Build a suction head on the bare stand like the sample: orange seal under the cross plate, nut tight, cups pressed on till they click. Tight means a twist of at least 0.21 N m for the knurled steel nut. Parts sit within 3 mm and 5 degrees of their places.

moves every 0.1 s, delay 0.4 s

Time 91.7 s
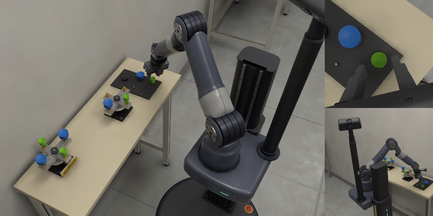C548 R490788564485594532589499546043e523669497

R499505501
hold
hold
R500499499500500501476
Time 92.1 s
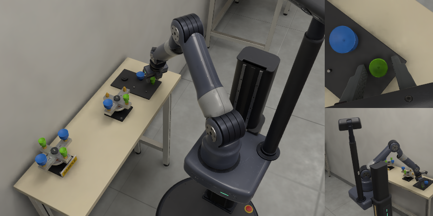C548 R489795567485593532589499546043e521674501

hold
R501499499
hold
hold
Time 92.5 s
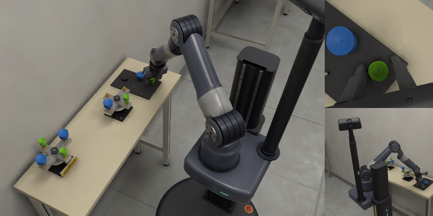C548 R488796567485593532589499546043e521674501

hold
hold
hold
R500492499500500499496
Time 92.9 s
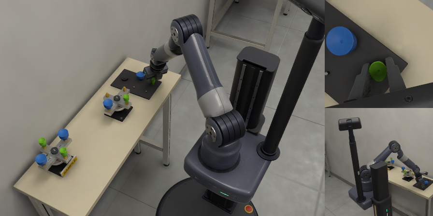C548 R488796567484593532589500546023e521674502

R499484498
R495471495500498500500
R490463491500494500500
R480463483500492500500
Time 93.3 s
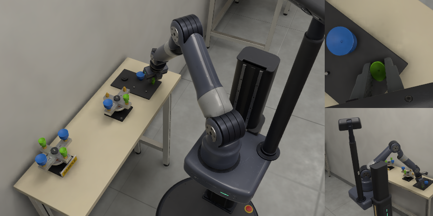C548 R488795567484593532589499546021e521674501

R470468476500492500500
R463476471500491500500
R460483468500491500500
R461487468499491500500
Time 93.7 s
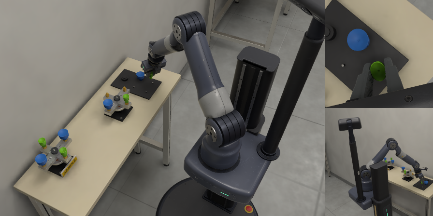C548 R484781563482593531586499552021e523665493

R460486468499491500500
R459486467500491501500
R460486467500491501500
R460486468500491500500
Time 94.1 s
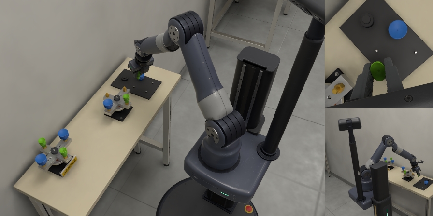C548 R467772551479594528578499563021e518661484

R460488468500491500500
R465496471499492500500
R471503477499493500500
R483509486500495500500
